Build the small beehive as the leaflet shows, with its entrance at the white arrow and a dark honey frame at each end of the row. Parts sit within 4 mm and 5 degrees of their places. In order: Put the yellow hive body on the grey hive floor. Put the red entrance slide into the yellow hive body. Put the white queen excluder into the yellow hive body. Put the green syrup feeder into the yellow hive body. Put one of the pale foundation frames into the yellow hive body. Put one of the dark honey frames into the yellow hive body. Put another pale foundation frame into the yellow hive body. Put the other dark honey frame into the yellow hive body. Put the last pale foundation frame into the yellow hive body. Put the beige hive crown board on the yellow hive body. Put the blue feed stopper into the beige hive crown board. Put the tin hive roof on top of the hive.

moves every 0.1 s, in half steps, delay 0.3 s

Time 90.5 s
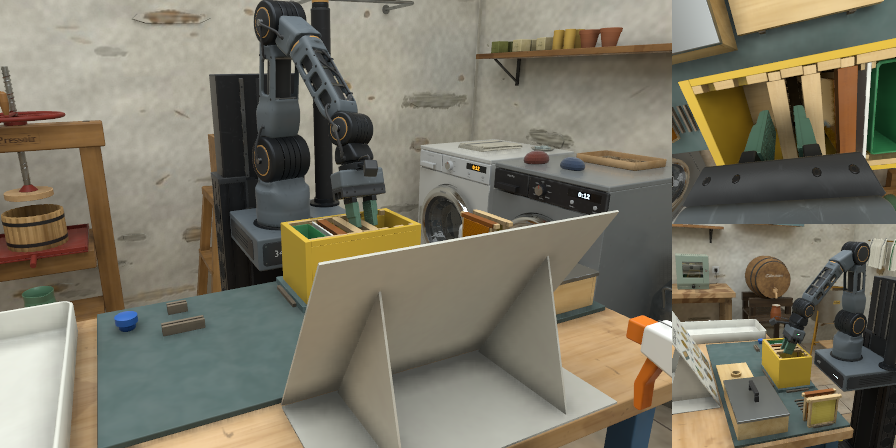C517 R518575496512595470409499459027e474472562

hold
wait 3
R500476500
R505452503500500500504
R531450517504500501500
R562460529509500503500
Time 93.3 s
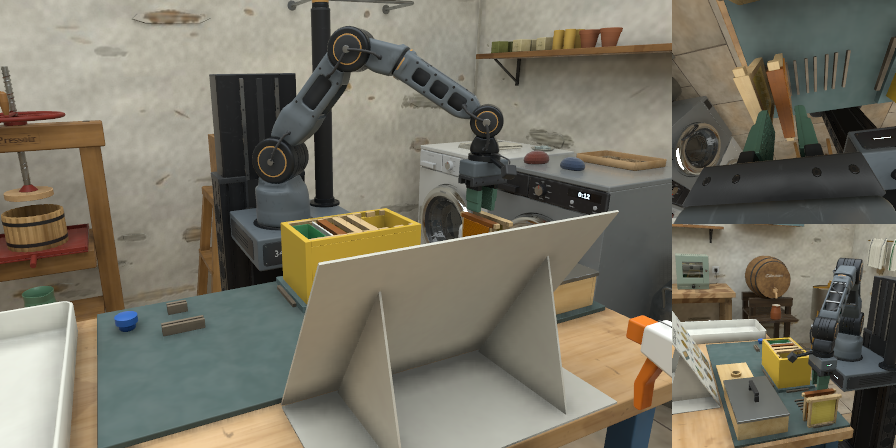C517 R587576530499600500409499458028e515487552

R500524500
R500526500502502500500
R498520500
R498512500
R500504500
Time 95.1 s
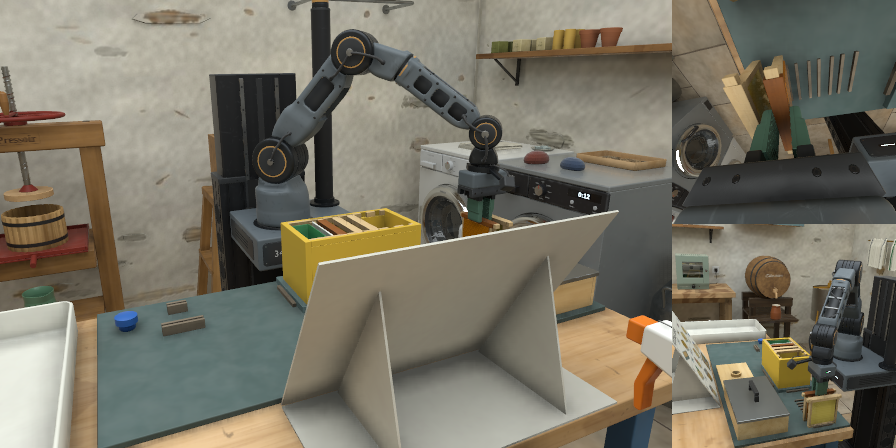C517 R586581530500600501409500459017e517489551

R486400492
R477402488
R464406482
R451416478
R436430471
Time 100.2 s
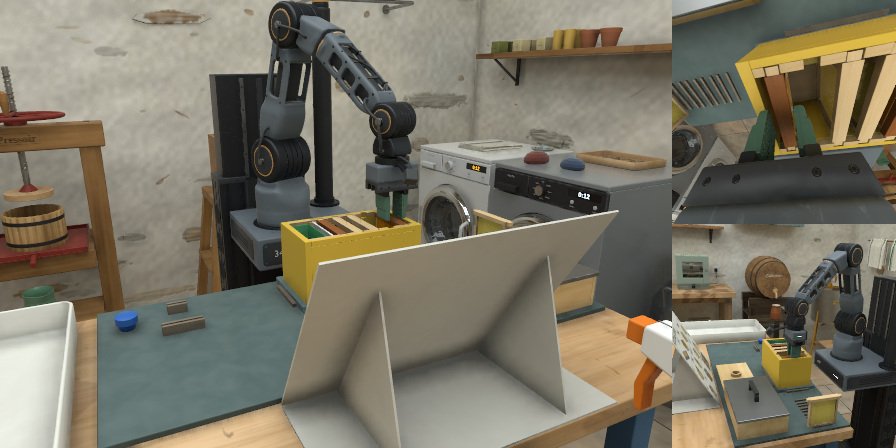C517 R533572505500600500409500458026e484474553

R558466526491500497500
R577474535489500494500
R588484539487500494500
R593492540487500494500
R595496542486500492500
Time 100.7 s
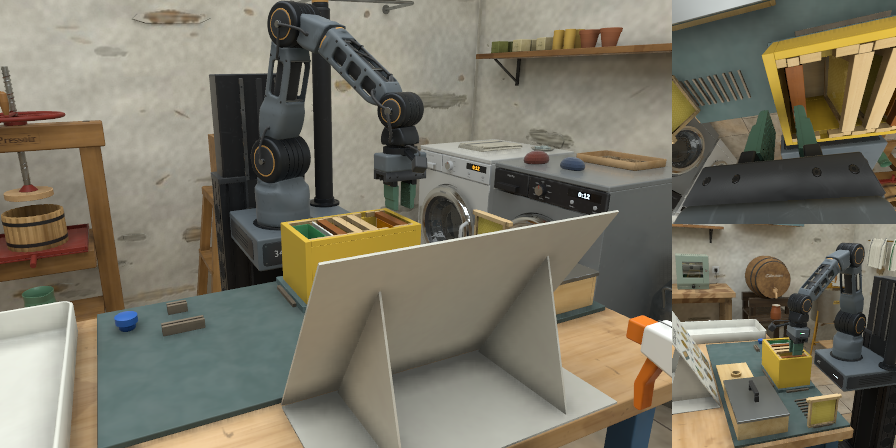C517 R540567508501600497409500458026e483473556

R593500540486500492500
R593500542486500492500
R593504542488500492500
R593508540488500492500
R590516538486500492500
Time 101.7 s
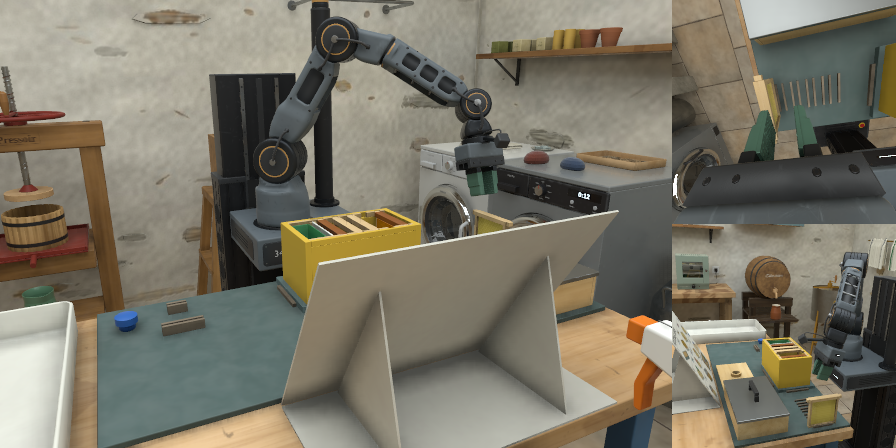C517 R590567530512595471409499459026e510482559

hold
hold
hold
R498516498
R498530498500502500500
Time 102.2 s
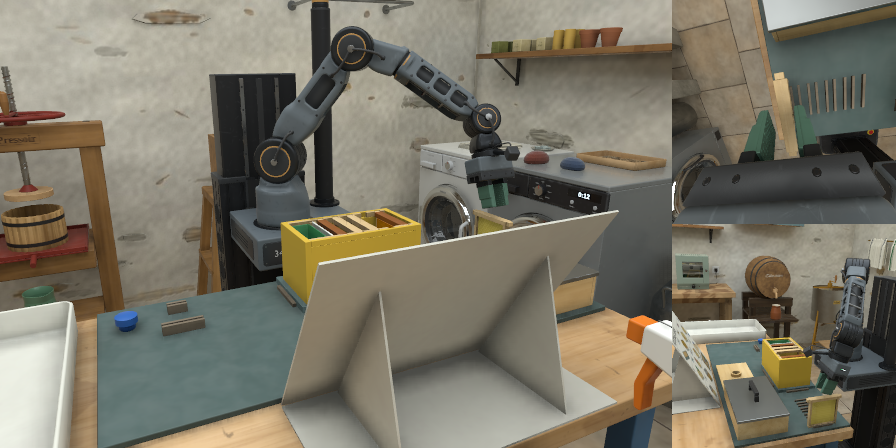C517 R596575532514594469409500458026e516486559

R498536498
R498530500
R500516500
R500504500
hold
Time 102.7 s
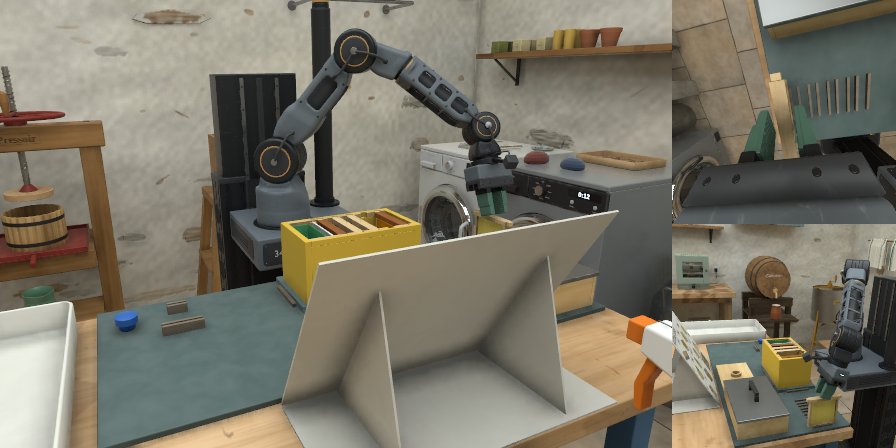C517 R596580532514594469409500459026e518488559

R500500500500500500474
R500500500
hold
hold
hold
hold
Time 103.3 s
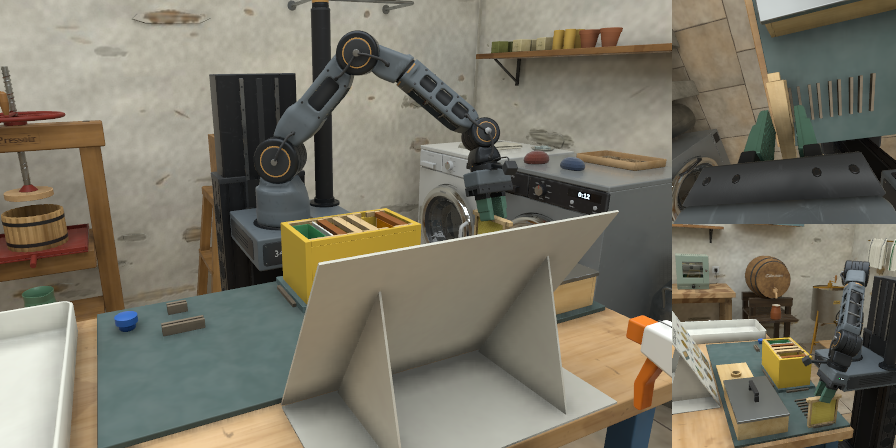C517 R596582532514594469409500459026e519489558

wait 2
R500476500
R498450500
R494424499
R491404496
R482396489
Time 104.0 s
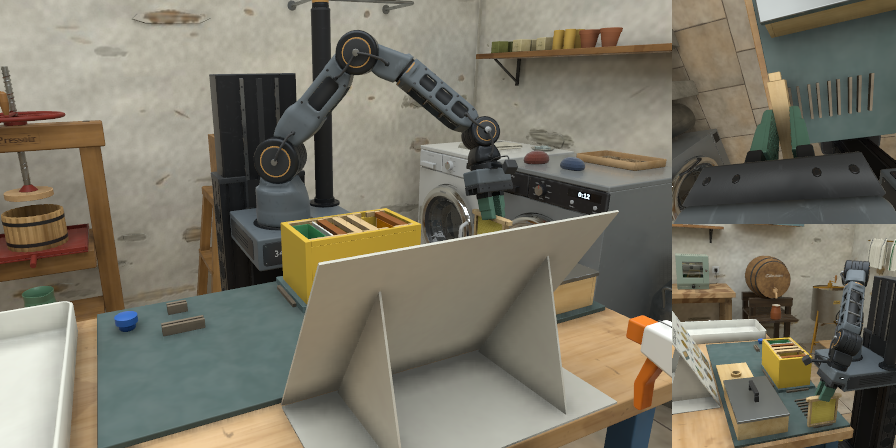C517 R596580532514594469409500459017e518488559

R469402485
R453408478
R440420472
R426438465
R417454458
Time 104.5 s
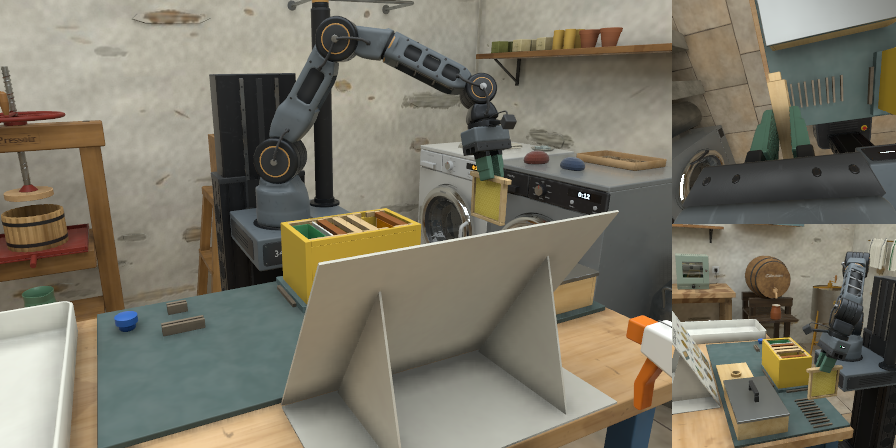C517 R591555530514594469409500459017e506480560

R411468455
R407480456
R404492454
R404498452
R404502454
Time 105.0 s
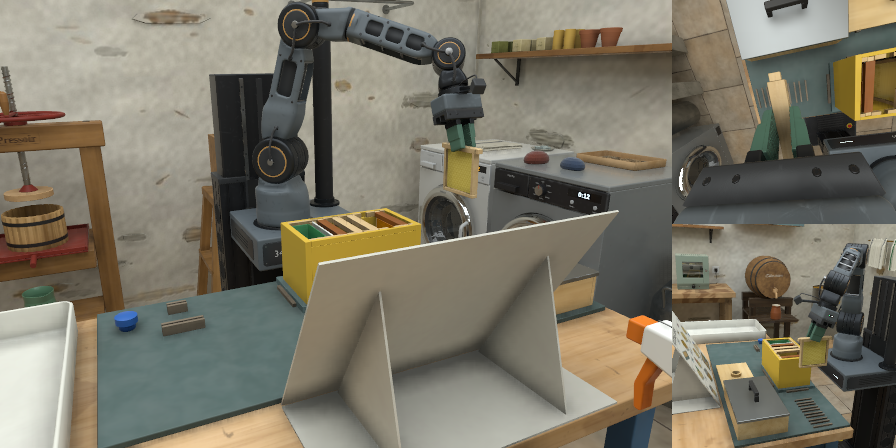C517 R570539520514594469409500459017e485473561

R404506454
R404508454
R406512454
R422524463
R444534474
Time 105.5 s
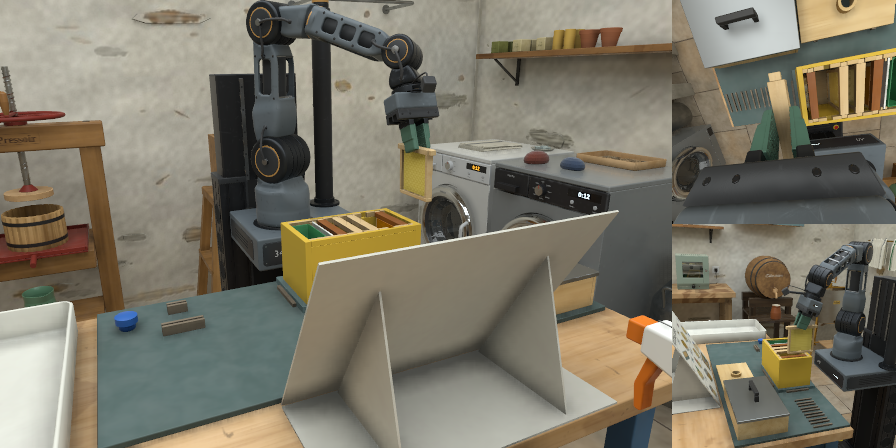C517 R544538508514594469409500459017e468471568

R471528485
R491514496
R500504500
hold
hold
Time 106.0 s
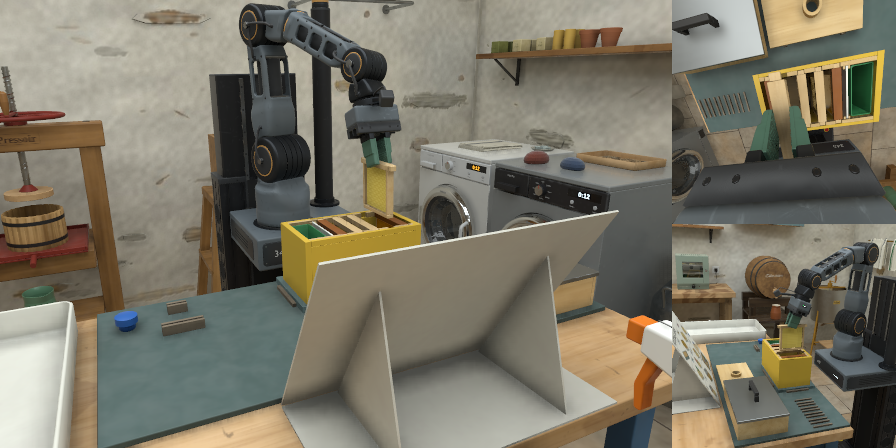C517 R526545499514594469409500459017e464472574

R500524498
R500552498500500502500
R500574498
R500582500
R500580500
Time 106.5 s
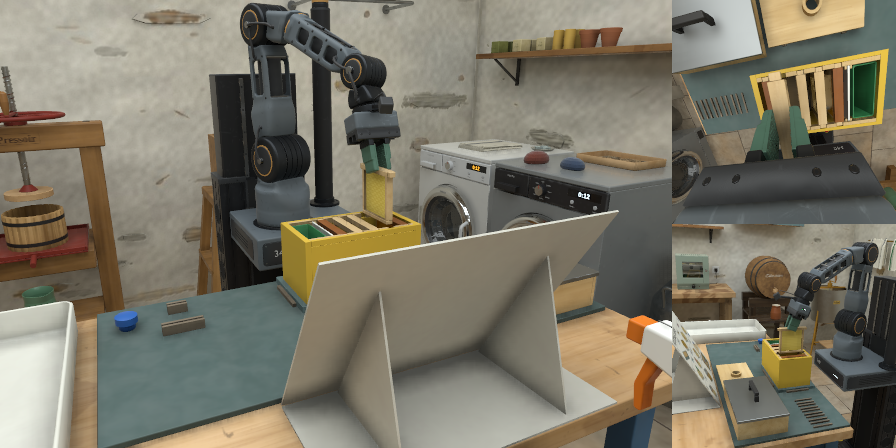C517 R526549499514594469409500459017e464472573

R500568500
R500540502
R500516502
hold
hold
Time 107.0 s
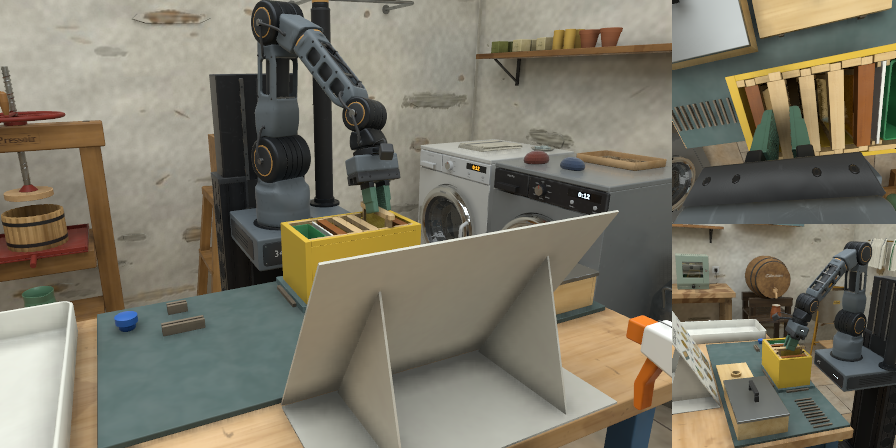C517 R526569499513594469409499459017e472471564

hold
R498506500
R498514500
R498518500
R500518500
R500514500
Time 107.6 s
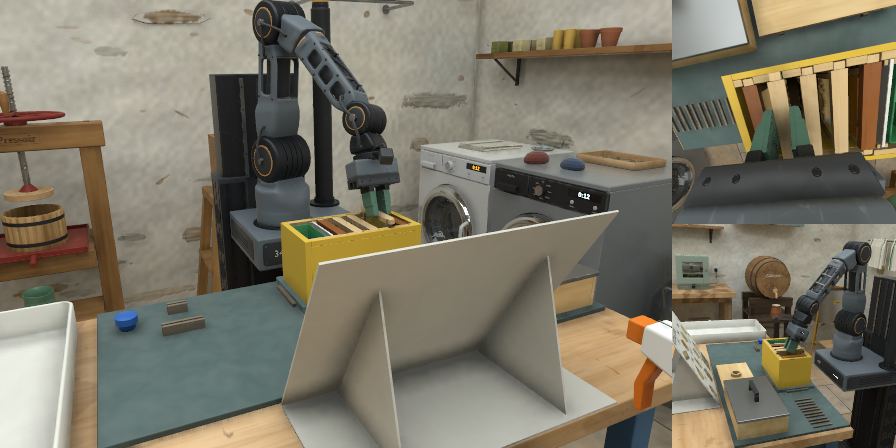C517 R526570499513594469409499459017e473471563

R500508500
hold
hold
R500502500502500502510
R500502500502500502507
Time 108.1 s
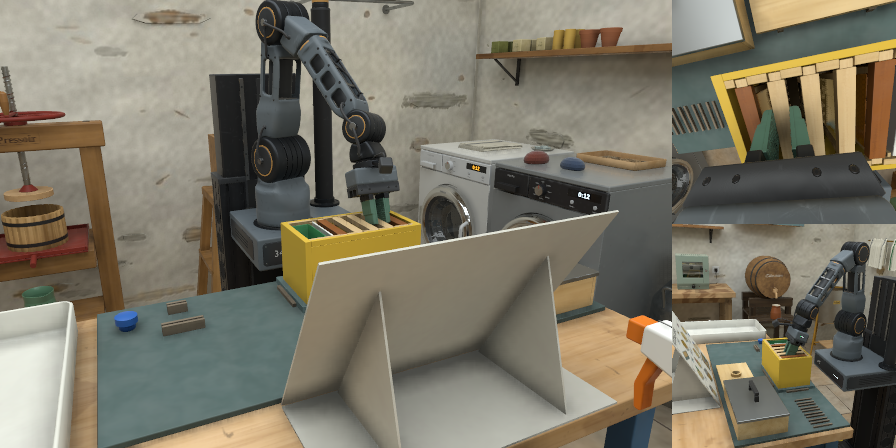C517 R526574499513594469409499459017e475472561

hold
hold
hold
hold
hold
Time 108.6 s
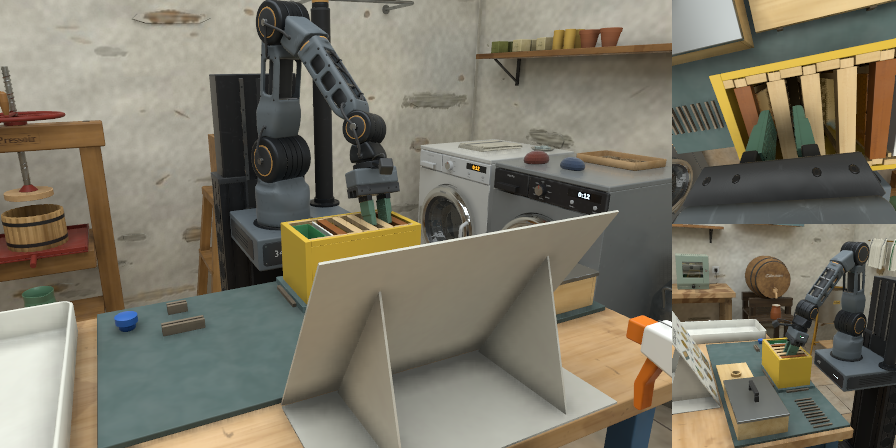C517 R526575499513594470409499459024e476472561

hold
R500476500
R499452494500500498538
R499448464500508498500
R501456427500520500500
R503472406500526500500
R501486402498526500500
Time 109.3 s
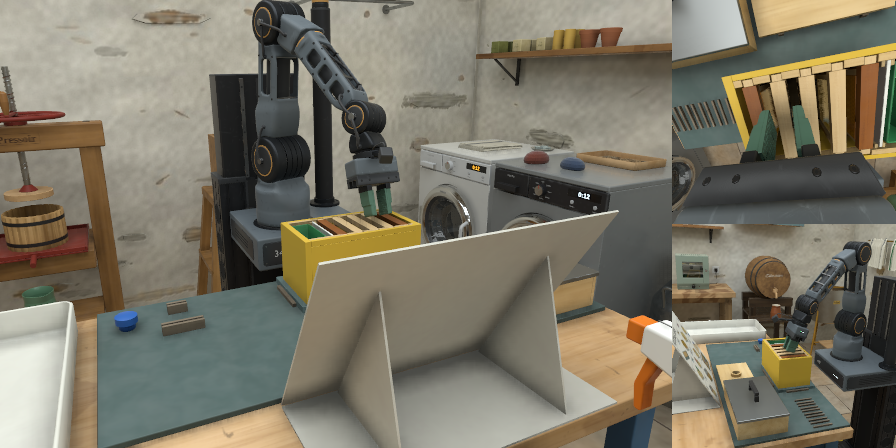C517 R526568498513594469409500460024e473471564

R499494396498526500500
R501502394498528500500
R501510396498528500500
R500522400498526500500
R500542411498524498500
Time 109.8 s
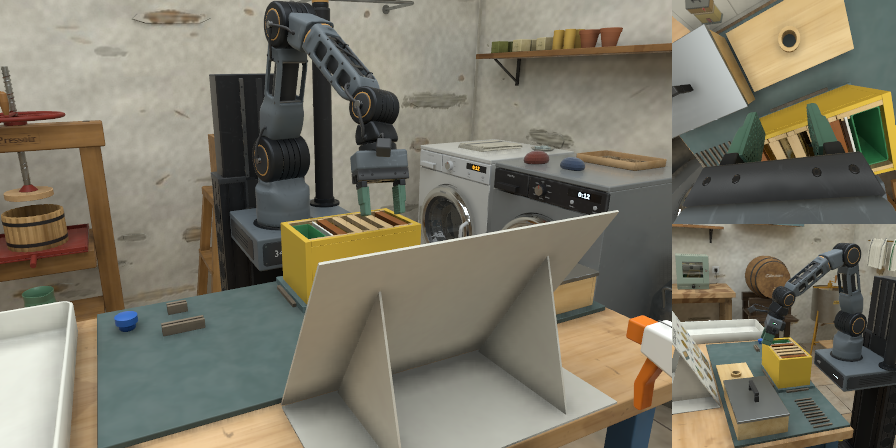C517 R526562472505594467402500483058e481473551

R502562420498520498500
R501580439498516500500
R501590459498512500500
R500588478
R500572490
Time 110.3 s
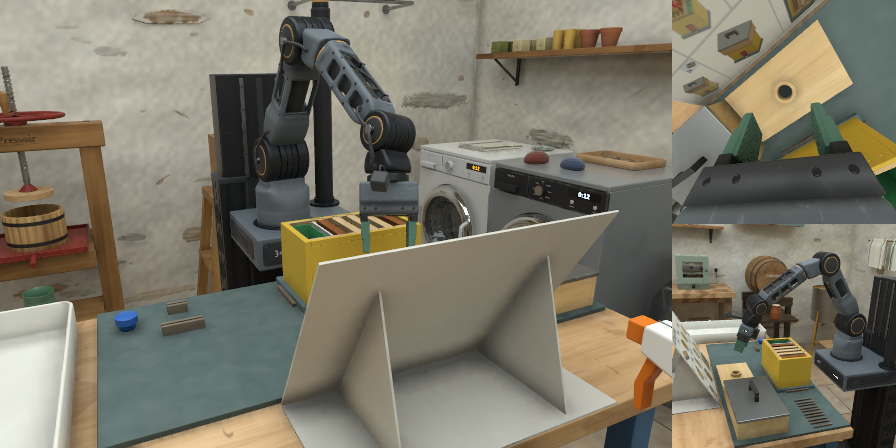C517 R526573447498594466400500505062e491483530

R502546498
R500518500
R500504502
hold
hold
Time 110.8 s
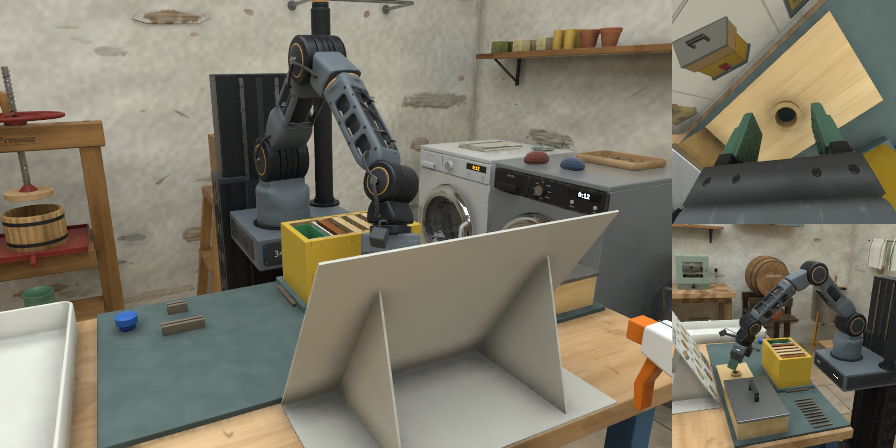C517 R526591442497594466400500509062e496493519

R500500500500502500500
R500504500
R500518500
R500534500
R500540500
R500534500
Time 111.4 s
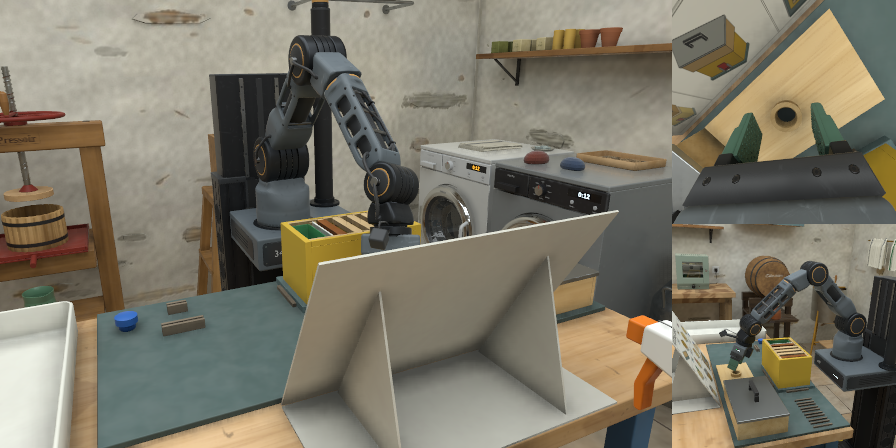C517 R526592443496594466400500510062e496493518

R500520500
hold
hold
R498498500500502498460
R500500500502502500460
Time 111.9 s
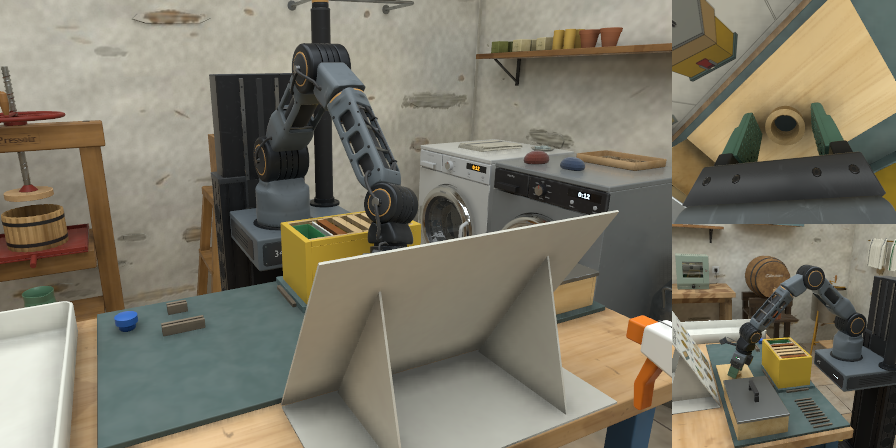C517 R526600442496594466400500510062e498497515

R500500500500500500460
R500500500500498500460
R500500500500500500460
R500500498500500500460
R500500500500500500490
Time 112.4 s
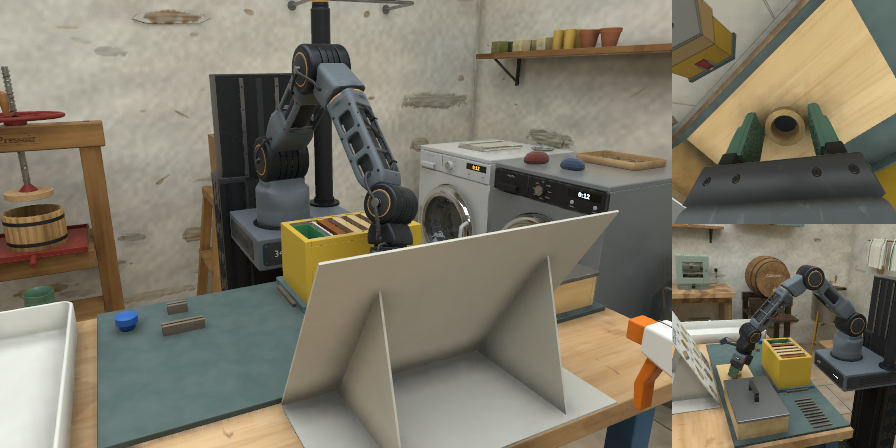C517 R526601442496594466401500511051e498497515

R500500500500500500490
R500500500500500500490
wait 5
R500490500
R500476500
R498446502
R497420507
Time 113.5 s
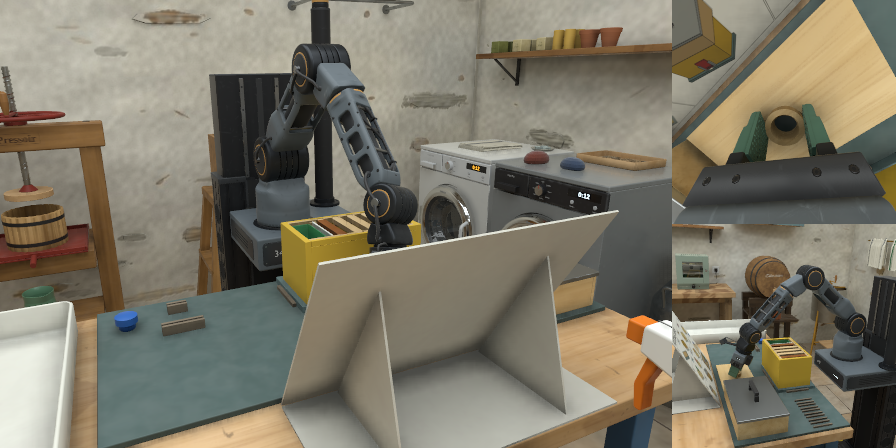C517 R526601442497594466401500510044e498497515

R498408511
R495406517
R491408528
R487412541
R483424554
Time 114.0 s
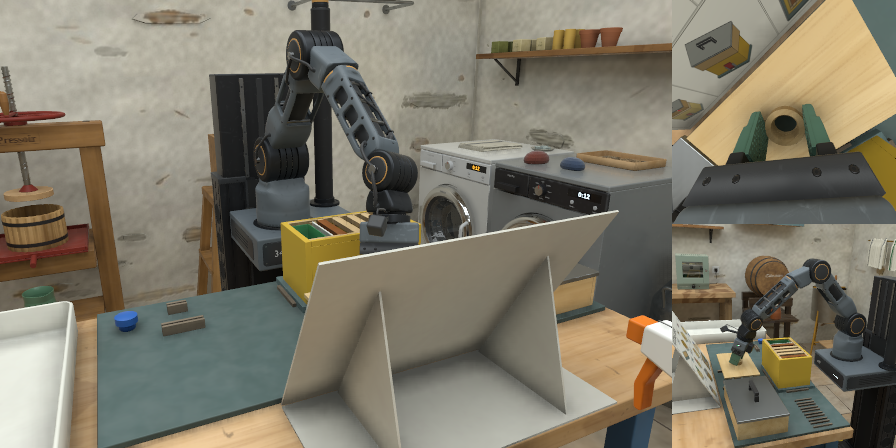C517 R526584444497594466401500510044e494490522

R480438567
R476458580
R473474588
R472490592
R472500594
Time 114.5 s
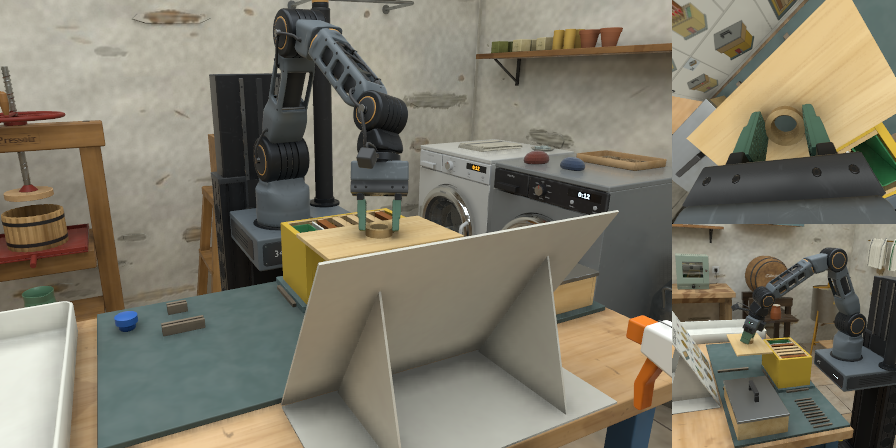C517 R522562456497594466401500510044e486478539

R472506594
R472514591
R477526573
R485534550502498502500
R492528524
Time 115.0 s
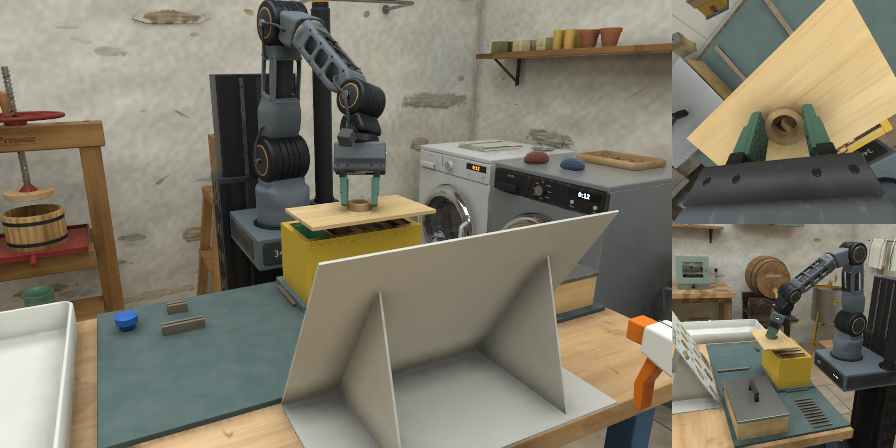C517 R515559481497594465401500510044e475472560

R497514509500500500500
hold
hold
hold
R500504498
